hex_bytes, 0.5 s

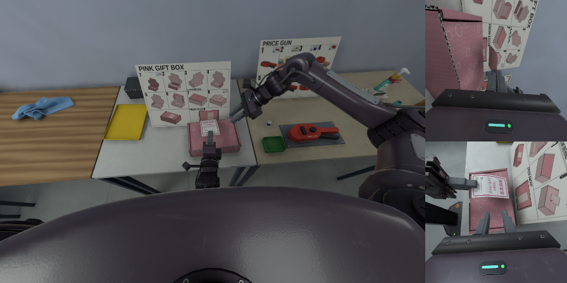R 87 490 383, -64 77 -7, -11 1 99, 28. L -9 515 312, 3 9 100, -1 -100 9, 0. Base. Camera 649, 0 88 47, 100 0 0

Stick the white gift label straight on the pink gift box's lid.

800800800800800800BF46367D9817800800800FF9800800800
